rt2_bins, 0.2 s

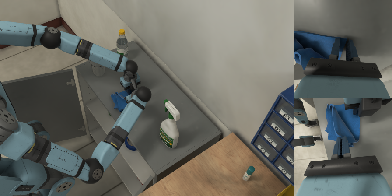R 634 -186 892, 0 55 -84, 100 0 0, 2. L 699 -78 815, 0 0 -100, 100 -8 0, 21. Camera 109 -990 2178, 37 48 -80, 82 -57 4

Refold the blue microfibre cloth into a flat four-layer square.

0 128 128 128 128 128 128 255 125 128 127 128 128 128 232
